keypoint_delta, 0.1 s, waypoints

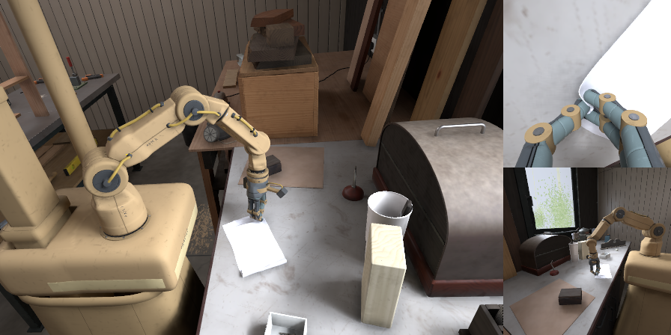R -38 624 705, -6 99 -11, -49 -12 -86, 0, tips 0 -4 123, 10 4 124, -10 3 124. Camera 644, -5 54 84, 100 9 0

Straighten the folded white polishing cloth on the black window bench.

R497499502501501501501501501t500506497i500494497m500495498
